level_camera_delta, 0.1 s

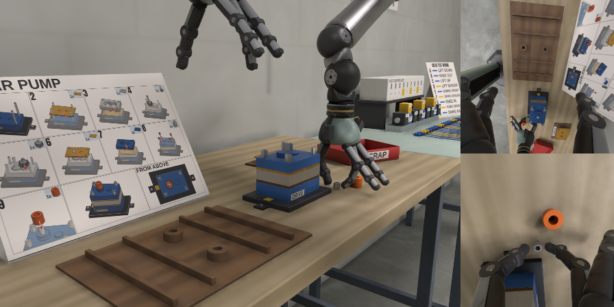R 243 264 919, 0 100 0, 74 0 -67, 24, tips 0 -22 145, 23 103 129, 0 20 147, -23 102 130. L -24 -6 666, 0 100 0, -75 0 66, 126, tips 0 76 145, 23 -103 129, 0 -74 147, -23 -103 129. Base. Camera 287, 0 21 98, 100 1 0

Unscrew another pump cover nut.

R500483501500500500501t500501500i500500500m500500500r500502499 L500500500t500500500i500500500r500500500 B500500500
